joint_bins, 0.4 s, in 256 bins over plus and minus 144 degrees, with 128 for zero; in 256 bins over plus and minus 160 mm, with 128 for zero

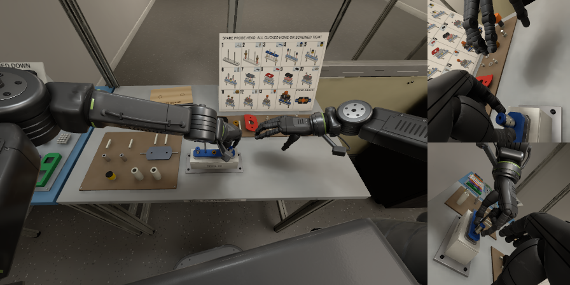R joints 109 95 -128 120 143 -38 -78, 389 -261 115, 16 39 -91, 36 83 42, 81, tips 13 -10 103, 18 89 104, 3 90 105, -11 90 102, -24 88 86. L joints 97 9 -110 107 58 -43 56, 414 -140 86, 2 -2 -100, -50 87 -2, 11, tips 12 -22 104, 14 -54 106, 6 -37 54, -8 -33 50, -17 -32 45. Torso joints 739. Base. Head -13 53. Camera 125 -19 535, 58 -13 -80, -23 -97 0

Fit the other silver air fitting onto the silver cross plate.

128 128 128 128 128 128 128 255 128 128 128 128 128 128 128 128 128 128 128 128 128 128 128 130 128 128 128 130 128 127 36 128 128 128 127 127 128 128 128 133 128 128 130 127 128 130 129 128 128 128 128 128
